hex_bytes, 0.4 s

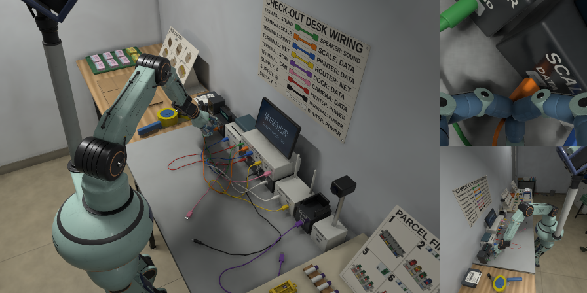R -39 1083 1448, 53 81 26, 69 -23 -69, 1, tips 0 -9 132, 6 3 129, -8 6 132. Base. Camera 1112, 0 63 77, 100 0 0

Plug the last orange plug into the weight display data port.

84E82283B800800800FFF800800800800800800800800800800800800
